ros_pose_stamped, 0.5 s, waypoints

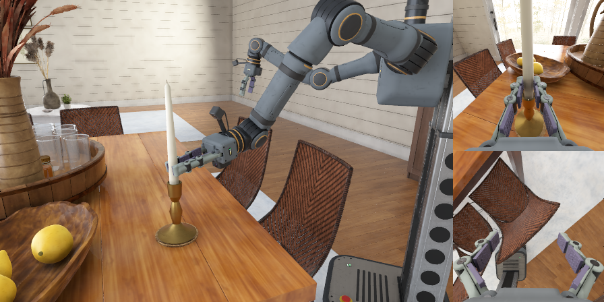R 697 -216 218, 23 0 -97, 0 -100 0, 106. L 534 676 171, 46 87 -17, 89 -46 1, 18. Camera 179 1232 409, 38 -88 -30, -92 -39 0
right_pose: {position: {x: 0.6973, y: -0.2156, z: 0.2181}, orientation: {x: 0.993, y: 0.000, z: 0.114, w: 0.001}}
right_gripper: {position: 0.1060}
left_pose: {position: {x: 0.5344, y: 0.6759, z: 0.1709}, orientation: {x: -0.654, y: -0.398, z: -0.552, w: 0.331}}
left_gripper: {position: 0.0183}

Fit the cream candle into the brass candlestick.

right_pose: {position: {x: 0.6975, y: -0.2156, z: 0.2178}, orientation: {x: 0.993, y: 0.000, z: 0.114, w: 0.001}}
left_pose: {position: {x: 0.5341, y: 0.6760, z: 0.1707}, orientation: {x: -0.657, y: -0.397, z: -0.549, w: 0.331}}
left_gripper: {position: 0.0384}
